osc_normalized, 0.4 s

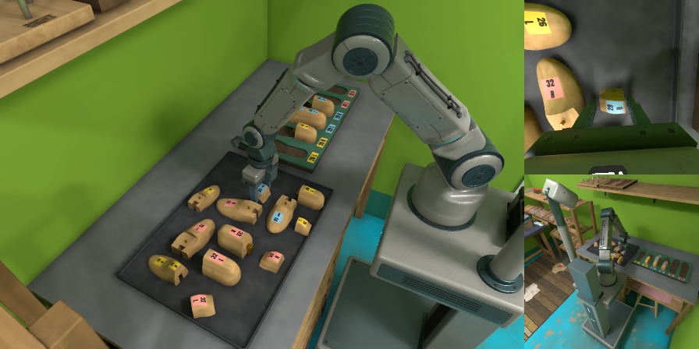R 521 94 22, 0 0 -100, -14 -99 0, 55. Base. Camera 202 727 802, 31 -63 -71, -90 -44 0

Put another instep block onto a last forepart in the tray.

[-0.001, 0.000, -0.002, 0.000, 0.000, 0.000, 0.27, 0.000, 0.000, 0.000]
